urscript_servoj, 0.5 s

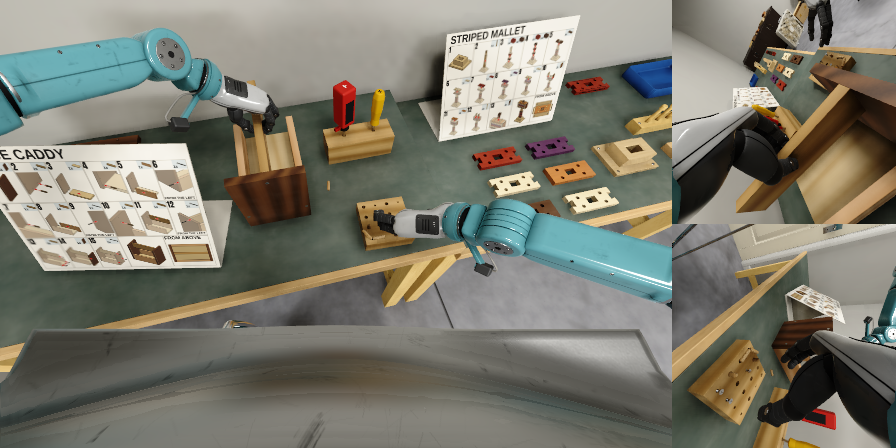R joints 32 55 -70 115 34 -24 -39, 402 -141 930, 64 4 -77, -6 100 0, 72, tips 15 3 124, 21 90 125, 4 91 126. L joints 83 37 -99 72 110 -39 -61, 577 170 1015, 25 6 -97, -20 98 1, 11, tips 16 -35 123, 22 -61 125, 4 -62 125. Torso joints 440. Base. Head 0 62. Camera 96 0 1477, 47 0 -88, 0 -100 0
servoj([0.5613, 0.9551, -1.2209, 2.0075, 0.6018, -0.4250, -0.6834]) # right
rq_move(63) # right
set_thumb([0.015, 0.003, 0.124]) # right
set_index([0.021, 0.090, 0.125]) # right
set_middle([0.004, 0.091, 0.126]) # right
servoj([1.4412, 0.6424, -1.7306, 1.2599, 1.9191, -0.6758, -1.0605]) # left
rq_move(225) # left
set_thumb([0.016, -0.035, 0.123]) # left
set_index([0.022, -0.061, 0.125]) # left
set_middle([0.004, -0.062, 0.125]) # left
set_torso([0.440])
set_base([0.000, 0.000, 0.0000])
set_head([0.0002, 1.0838])

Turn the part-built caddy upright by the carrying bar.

servoj([0.5577, 0.9562, -1.2188, 2.0099, 0.5976, -0.4253, -0.6814]) # right
set_thumb([0.015, 0.004, 0.124]) # right
set_index([0.021, 0.091, 0.125]) # right
set_middle([0.004, 0.090, 0.126]) # right
servoj([1.5805, 0.8112, -1.9152, 1.7448, 1.3211, -0.4614, -0.4503]) # left
rq_move(255) # left
set_thumb([0.021, -0.073, 0.100]) # left
set_index([0.019, -0.034, 0.111]) # left
set_middle([0.005, -0.047, 0.117]) # left
set_base([0.000, 0.000, 0.0001])
